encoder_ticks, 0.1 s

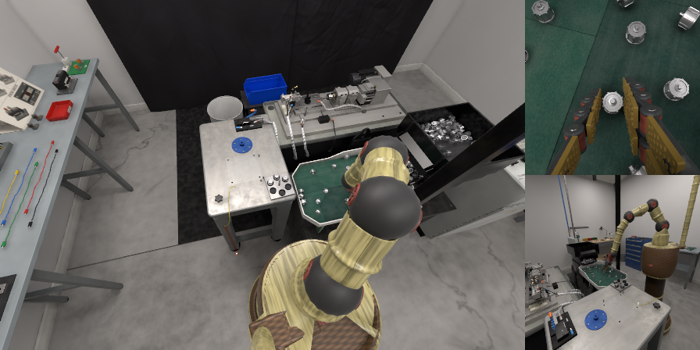R joints 47 33 69 59 -126 20 -27, 410 -520 -21, 13 -54 -83, -97 -23 0, 26. Torso joints 413. Base. Camera 42 163 1040, 50 -17 -85, -32 -95 0
2585,2426,2837,2720,612,2272,1743,26,413,0,0,2048

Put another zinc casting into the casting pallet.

2585,2420,2836,2726,614,2271,1741,0,413,0,0,2048
